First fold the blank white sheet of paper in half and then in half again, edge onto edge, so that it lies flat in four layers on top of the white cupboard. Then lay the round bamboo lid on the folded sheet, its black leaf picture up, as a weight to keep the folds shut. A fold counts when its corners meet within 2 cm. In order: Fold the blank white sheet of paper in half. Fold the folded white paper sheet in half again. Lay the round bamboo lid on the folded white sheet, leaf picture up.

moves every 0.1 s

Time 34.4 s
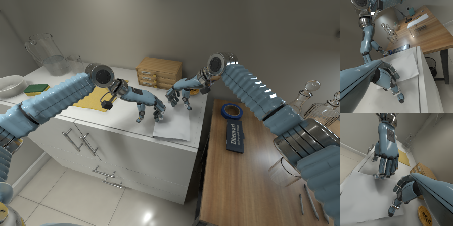C546 R514608365515598484420521556058t516551628i525626627m507627627r489627622l473630606e572567291 L478613353481598491407479469057t516447628i525374627m506374627r489373623l472371606e401569293

R530502478 L502503518
R527510480498501500500 L502507516
R517522487 L501512511501500501500
R507531495 L500516505
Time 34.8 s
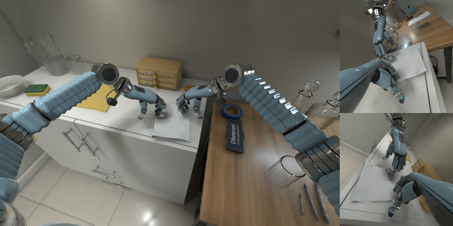C546 R523613359515597483421522557058t516551628i525626627m507627627r489627622l473630606e583572283 L478616358480598491407478469057t516447628i525374627m506374627r489373623l472371606e405571297

R502523499 L499511502
R500508499 L499505500500500500500
hold
hold
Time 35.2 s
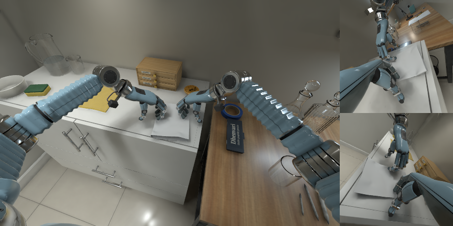C546 R524619358515597483421522557058t516551628i525626627m507627627r489627622l473630606e582574282 L479619359481598491407479469057t516447628i525374627m506374627r489373623l472371606e406572297

Rm499499500 Li499500500
hold
hold
Lm500499500
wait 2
R500501500 Li500500501
R500502500 L500501499
R501502500
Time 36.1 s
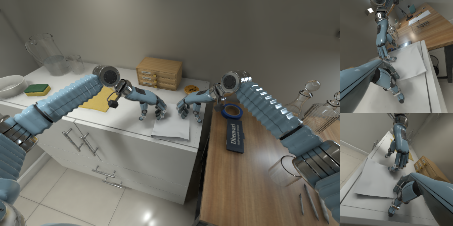C546 R524619359515597483421522557058t516551628i525626627m506626627r489627622l473630606e582574282 L479618359481598491407479469057t516447628i525374627m506374627r489373623l472371606e406572297

R499502494500502500500m501501501 L498502497500502501500
R496502484500506500500 L495502492500506501500i500499500
R493502475500508500500i500501501 L493501487499509500500
R492501471500509500500 L492501485499509500500
